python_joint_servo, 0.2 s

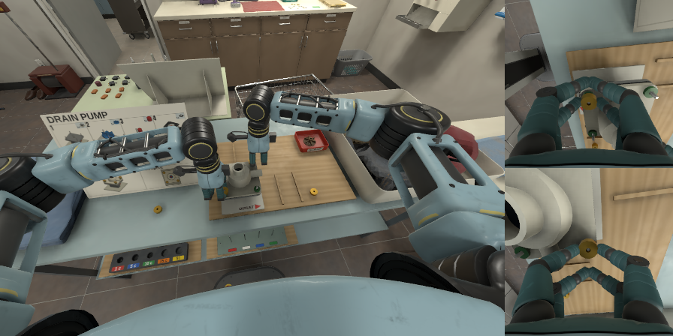R joints 84 29 -90 93 84 -88 70, 485 -84 118, 0 -1 -100, 99 -11 0, 20, tips 18 -19 130, 19 17 130, -19 5 126, -19 -5 126. L joints 79 32 -87 115 81 -91 -103, 384 58 118, 0 0 -100, 99 -11 0, 0, tips 19 5 127, 19 -5 127, -19 -18 131, -19 18 131. Torso joints 713. Base. Head -9 54. Camera 127 -11 583, 57 -9 -82, -15 -99 0
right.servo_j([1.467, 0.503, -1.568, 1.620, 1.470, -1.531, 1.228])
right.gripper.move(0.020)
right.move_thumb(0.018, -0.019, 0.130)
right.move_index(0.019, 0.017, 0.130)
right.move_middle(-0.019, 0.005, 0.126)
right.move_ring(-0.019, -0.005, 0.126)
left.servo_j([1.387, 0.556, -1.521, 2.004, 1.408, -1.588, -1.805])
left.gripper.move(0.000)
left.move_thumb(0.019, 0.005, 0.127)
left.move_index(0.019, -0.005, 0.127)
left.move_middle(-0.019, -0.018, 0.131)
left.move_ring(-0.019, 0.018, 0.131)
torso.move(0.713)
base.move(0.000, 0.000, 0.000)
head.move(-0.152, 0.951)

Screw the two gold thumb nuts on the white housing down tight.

right.servo_j([1.465, 0.503, -1.565, 1.619, 1.472, -1.525, 1.219])
right.gripper.move(0.005)
right.move_thumb(0.018, -0.007, 0.125)
right.move_index(0.019, -0.001, 0.121)
right.move_middle(-0.019, -0.005, 0.120)
right.move_ring(-0.019, 0.005, 0.120)
left.servo_j([1.388, 0.556, -1.522, 2.008, 1.407, -1.591, -1.797])
left.move_thumb(0.019, -0.007, 0.120)
left.move_index(0.019, 0.016, 0.114)
left.move_middle(-0.019, 0.017, 0.111)
left.move_ring(-0.019, -0.017, 0.112)
